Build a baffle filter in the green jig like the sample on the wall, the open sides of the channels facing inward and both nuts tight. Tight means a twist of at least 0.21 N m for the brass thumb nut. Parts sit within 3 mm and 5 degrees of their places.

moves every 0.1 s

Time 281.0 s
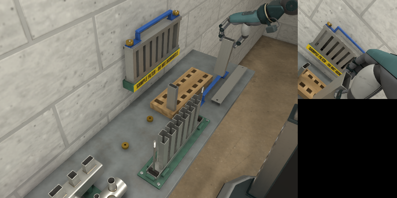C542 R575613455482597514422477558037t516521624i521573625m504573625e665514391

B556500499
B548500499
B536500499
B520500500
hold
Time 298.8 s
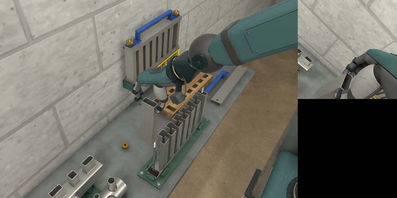C542 R504613372494600505419492559036t516521624i521572625m505573625e593514313

hold
hold
hold
hold
hold
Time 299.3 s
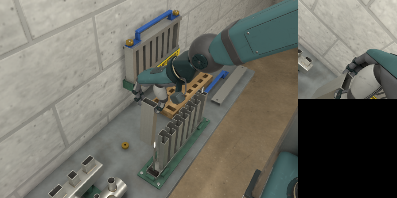C542 R505613373494600505419492559036t516521624i521572625m505573625e593514313

R501499501
hold
hold
R504502503500501499500
R508504507
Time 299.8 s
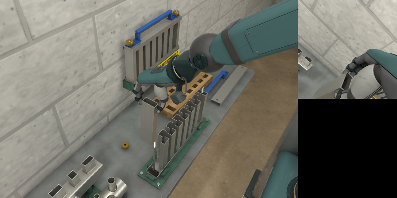C542 R505613374495600505420493559036t516521624i521572625m505573625e593514313

R510505509500502498500
R510505508500501498500
R507503505
R503501503500500499500
hold
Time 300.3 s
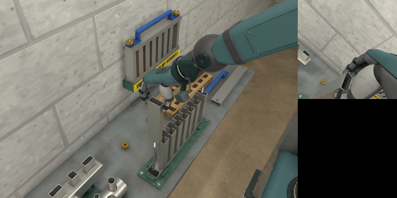C542 R509615377497600505421495561036t516521624i521572625m505573625e592514313

hold
R501499500
R502501499501500501500
R502507499
R501512500
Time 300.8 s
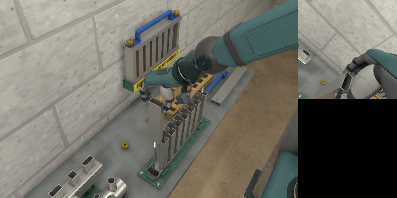C542 R509616377497600506421494561036t516521624i521572625m505573625e592514314

R500516501
R500520500
R501526499
R500530500
R500533500
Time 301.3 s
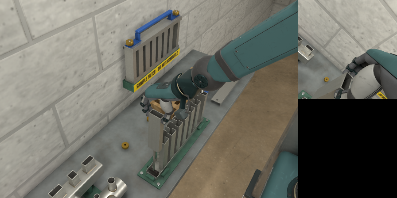C542 R510629377497600506421494561036t516521624i521572625m505573625e584515320

R500534500
R500534500
R500534500
R501534500
R501533500
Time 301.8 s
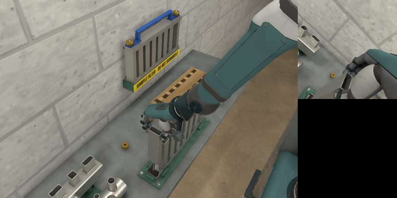C542 R509647377497600506421494561036t516521624i521572625m505573625e570520331

R500529499
R500524499
R500513500
R501504500
hold
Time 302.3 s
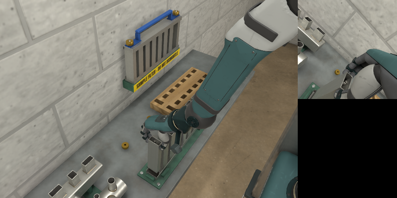C542 R509658377497600506421494561036t516521624i521572625m505573625e562525338

hold
Rt502526492i500484496m499493498
R499499500499500499500
R498499500
R499501500
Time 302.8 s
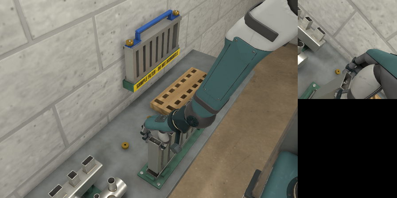C542 R509658377498600505421495561036t516522624i522573625m503573625e562525338

R500503500
R500505501
R500505501
R500505500
R500505500
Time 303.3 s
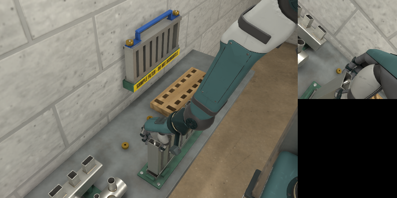C542 R509661377498600505421495561036t515522624i523573625m503573625e560527340

R500505500
R500505500
R500505500
R500505500
R500505499
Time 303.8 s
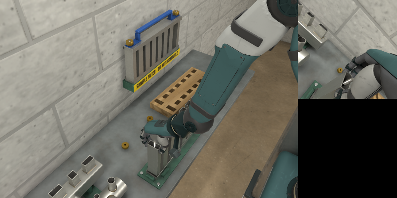C542 R509663377498600505421495561036t515522624i523573625m503573625e558529342

R501505499
R500505499
R500505500
hold
hold
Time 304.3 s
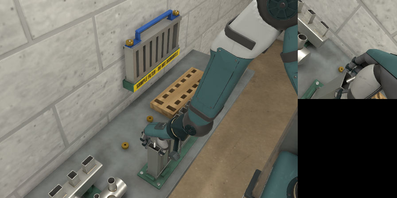C542 R509666377498600505421495561036t516522624i523573625m503573625e556531343

R500500499
hold
R500500499t501519495i498487497m501494498
Rt500506499i499496500m500498500
Rt500499500i500501500m500501500
Rt500497500i501503500m500503500
Rt500495500i501505500m500505500
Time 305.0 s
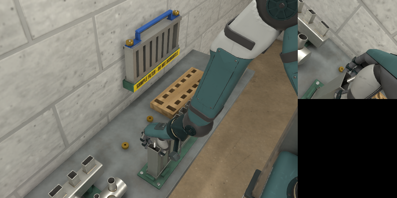C542 R509666377498600505421495561040t515520624i523575626m503575625e555531343

Rt500491500i499508500m501509500
Rt500493500i498506500m501506500
Rt500496500i498501500m501502500
hold
hold
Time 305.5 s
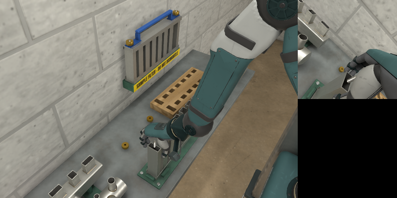C542 R509666377498600505421495561054t515512624i521581626m504582625e555531343

hold
hold
R500491500t500496500i500504500m500503500
R500482500
R500476500t500497500
